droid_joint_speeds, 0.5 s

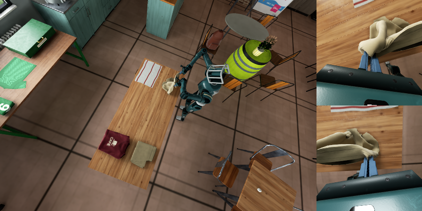R joints 109 45 -117 122 -106 67 -110, 443 -163 1062, 34 2 -94, 18 -98 4, 3. L joints 111 25 -118 115 79 -65 62, 444 72 1061, 34 -1 -94, -48 -86 -16, 9. Torso joints 507. Base. Camera 555 1141 2724, 0 -37 -93, -92 -37 15

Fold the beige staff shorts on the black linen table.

[0.06, -0.01, 0.03, 0.01, 0.05, 0.05, 0.01, 0.98, 0.09, -0.02, 0.00, 0.02, 0.05, -0.02, 0.03, 0.96, -0.007, 0.000, 0.000, 0.000]
